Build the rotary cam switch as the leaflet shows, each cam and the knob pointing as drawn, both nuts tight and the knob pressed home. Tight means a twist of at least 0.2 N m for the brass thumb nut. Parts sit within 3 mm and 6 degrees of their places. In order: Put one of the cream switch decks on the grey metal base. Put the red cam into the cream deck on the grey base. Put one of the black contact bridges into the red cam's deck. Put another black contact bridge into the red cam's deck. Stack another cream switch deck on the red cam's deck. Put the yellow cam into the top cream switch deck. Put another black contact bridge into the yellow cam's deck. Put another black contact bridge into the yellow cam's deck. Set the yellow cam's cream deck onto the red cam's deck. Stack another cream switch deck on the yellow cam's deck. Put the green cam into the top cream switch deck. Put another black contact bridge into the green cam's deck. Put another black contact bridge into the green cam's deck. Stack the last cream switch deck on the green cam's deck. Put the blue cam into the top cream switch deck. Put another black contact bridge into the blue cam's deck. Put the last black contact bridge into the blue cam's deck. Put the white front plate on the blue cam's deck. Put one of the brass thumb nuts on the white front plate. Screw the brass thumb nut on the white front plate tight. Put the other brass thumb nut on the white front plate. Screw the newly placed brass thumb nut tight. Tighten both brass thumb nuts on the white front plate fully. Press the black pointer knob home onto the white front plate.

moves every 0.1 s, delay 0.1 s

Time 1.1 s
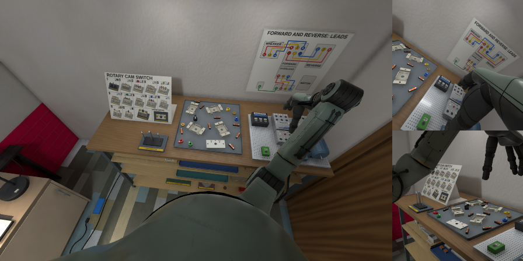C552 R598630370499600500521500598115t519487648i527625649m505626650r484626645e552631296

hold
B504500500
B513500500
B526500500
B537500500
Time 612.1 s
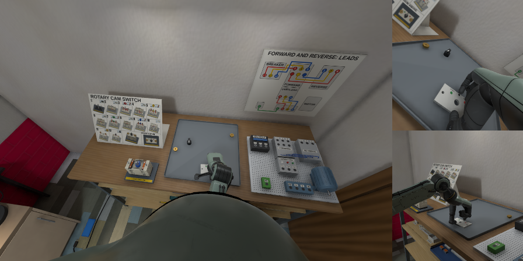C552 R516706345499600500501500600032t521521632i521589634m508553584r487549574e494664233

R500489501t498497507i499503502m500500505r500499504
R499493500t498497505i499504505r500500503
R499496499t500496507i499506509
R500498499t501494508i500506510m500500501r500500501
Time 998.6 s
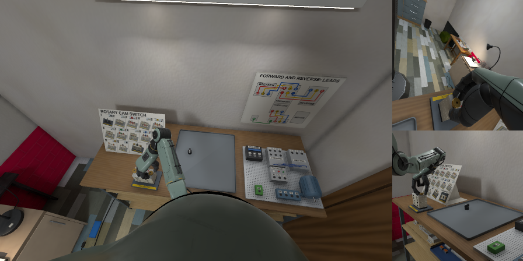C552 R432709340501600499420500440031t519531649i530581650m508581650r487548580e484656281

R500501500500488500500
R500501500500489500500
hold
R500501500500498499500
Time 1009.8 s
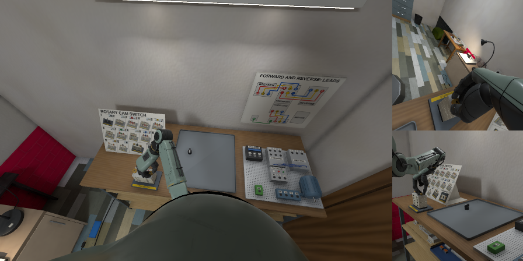C552 R432709340501600499413500451009t520542648i530570649m508570649r486552567e485657279

hold
hold
hold
hold
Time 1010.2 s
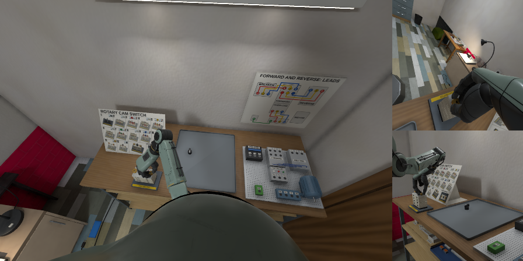C552 R432709340501600499413500451009t520542648i530570649m508570649r486552567e485657279

hold
hold
hold
Rt501514496
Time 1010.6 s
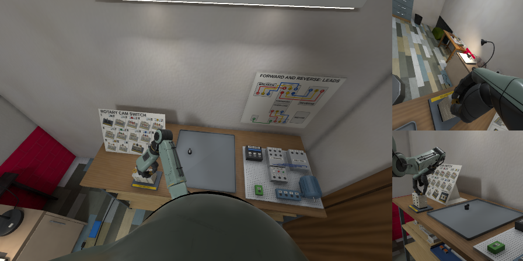C552 R432709340501600499413500451009t520542648i530570649m508570649r486552567e485657279

hold
R500500499500501500500
R501500499500505500500
R501500500500509500500
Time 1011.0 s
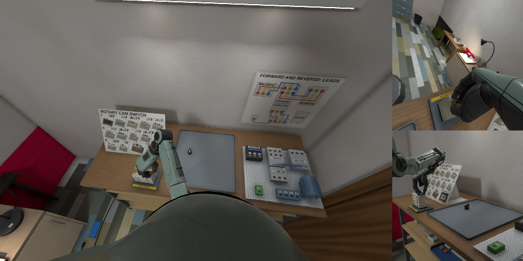C552 R432709340501600499413500451009t520542648i530570649m508570649r486552567e485657279

R500500499500511500500t502512496i499496499m500492496
R500500499501513500500
R500500500501514500500
R500500500500514500500t503511496i500497499
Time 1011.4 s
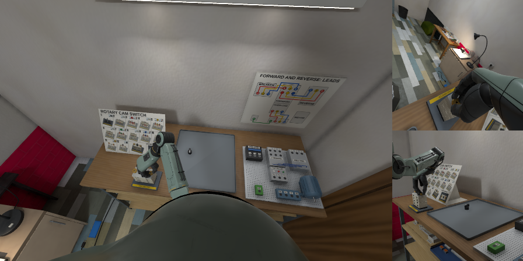C552 R432709340501600499405500468010t518542648i530570649m508570649r486552567e488660273

R500500499500514500500t503511497
R500501500500514500500
R501500500500515500500t504513496i499497499
R501500500501515500500t505514496m499490496
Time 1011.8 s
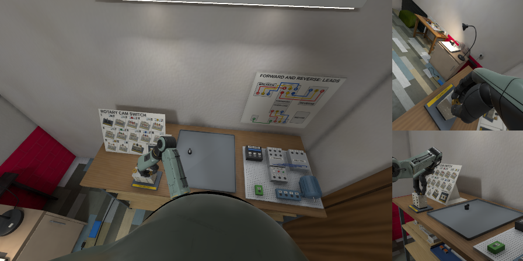C552 R432709340501600498401500486010t517541648i531569649m508571649r486552567e489661269

R500500500501514500500t505514496i499496499m499488495
R500500500500514500500
R500500500500514500500
R500501500500513500500
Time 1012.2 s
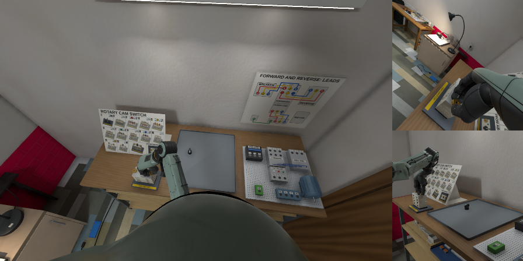C552 R432709340500600498400500508010t517542648i531569649m508571649r486552567e491663262

R500500500500512500500
R500500500501510500500t506513496i499497499m499490496
Ri499498499
Rt506512497
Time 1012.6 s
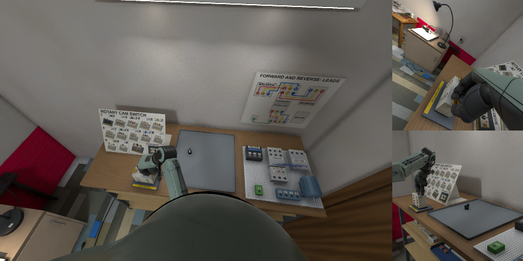C552 R432709340500600499403500526010t518541648i531569649m508571649r486552567e493663257

R501501500500501500500
Ri499497499
hold
hold
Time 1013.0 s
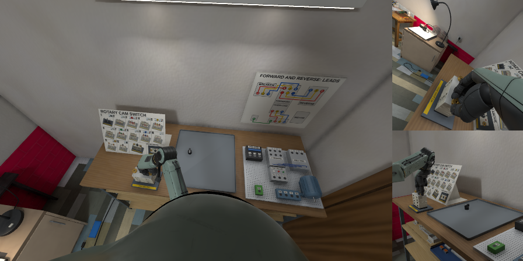C552 R432709340500600499404500527010t520542648i531570649m508571649r486552567e493663257

hold
Rt503511497m500491496
Rt503510497
Rm500492496
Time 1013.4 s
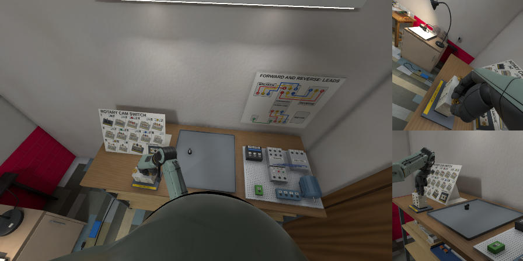C552 R432709340500600499404500527010t520542648i531571649m508571649r486552567e493663256

hold
hold
hold
hold
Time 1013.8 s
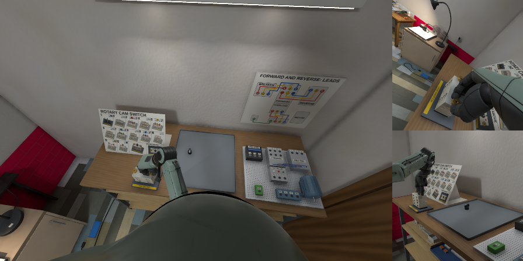C552 R432709340500600499404500527010t520542648i531571649m508571649r486552567e493663256

hold
R500500499
Rt504511497i499496499m499491497
hold
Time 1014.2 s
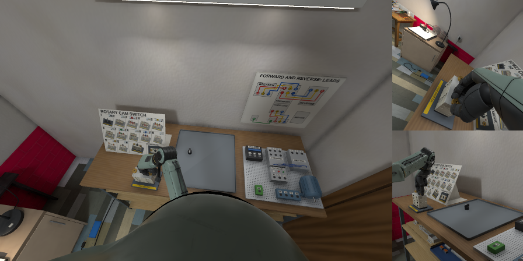C552 R432709340500600499404500527010t520542648i531571649m508571649r486552567e493663256

hold
hold
Rt503510497m500492496
Ri499497499
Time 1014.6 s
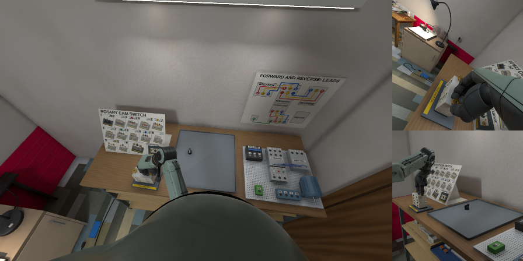C552 R432709340500600499404500527010t520542648i531570650m508571650r486552567e493663256

Rt503509497
Rm500493497
hold
Rt503511497i499496499m499492497
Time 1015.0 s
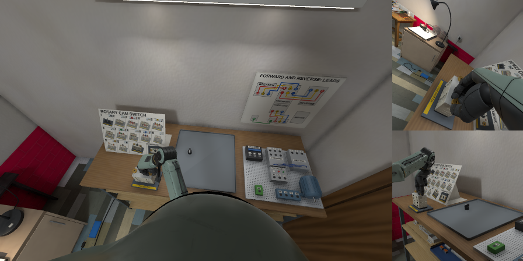C552 R432709340500600499404500527010t520541648i531571650m508571649r486552567e493663256

Rt503512496m499491496
Rt503513496i499495498
hold
hold
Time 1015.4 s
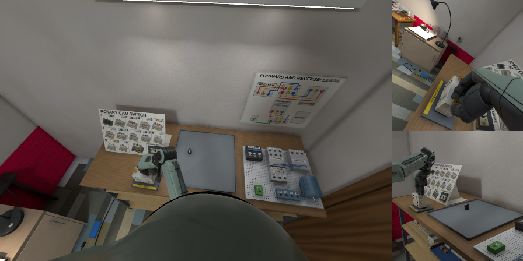C552 R432709340500600499404500527010t520542648i531570650m508571649r486552567e493663256

R500500500500504500500
R500500499500509500500t504514496m500490496
R500500499500512500500i498495499
R500500499500512500500t504515495
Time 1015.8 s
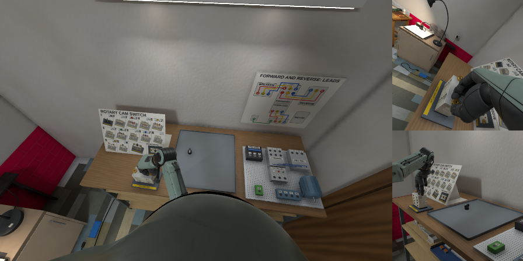C552 R432709340500600499406500533010t519542648i531570649m508571649r486552567e493664255

R500500499500513500500m499489495
R501501500500514500500t502513496i499496499m499490495
R501500500500515500500t501511497i500498499
R501500501500515500500m499490496
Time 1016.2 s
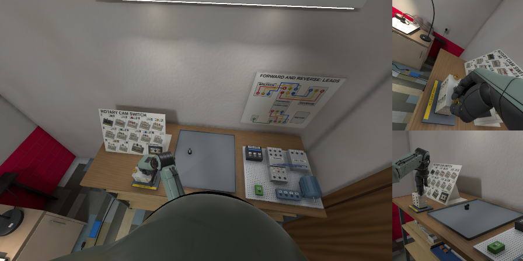C552 R432709340499600498414500550009t521542648i530569649m508572650r486552567e495664250

R501501501500515500500t501510497
R501500501501515500500
R501500500501515500500m500488495
R501500500500515500500
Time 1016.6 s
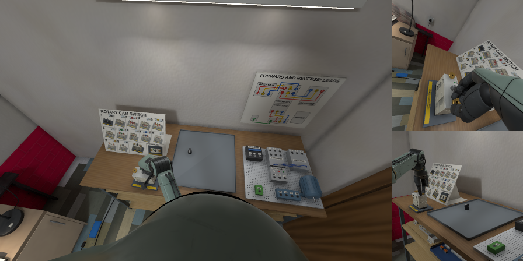C552 R432709340499600499429500570010t520542648i531570649m507572650r486552567e497664246

R500500500500514500500
R500500500500512500500
R500500499500511500500
R500501499500510499500
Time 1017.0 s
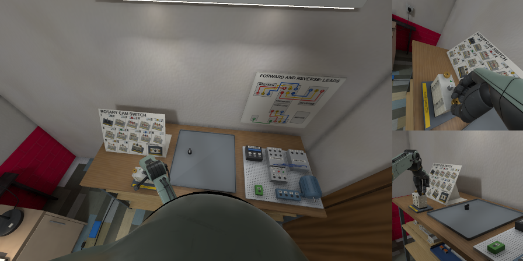C552 R432709340498600499444500583010t519542648i531571650m509571650r486552567e498664244

R500501500500506499500
R500500500500503500500t505510497
hold
R500500499500500500500
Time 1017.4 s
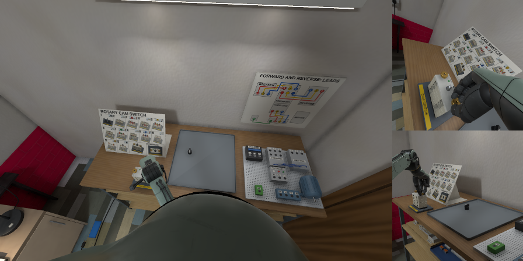C552 R432709340499600499451500587011t518542648i531570649m509571650r486552567e497664244

hold
Rt505512497i498496499
hold
hold
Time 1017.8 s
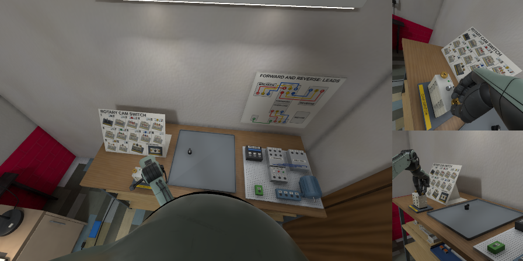C552 R432709340499600499451500587011t519541648i531571650m509571650r486552567e497664244

hold
Rt505510497i499496499m499490496
Rm499491496
Rt505509497
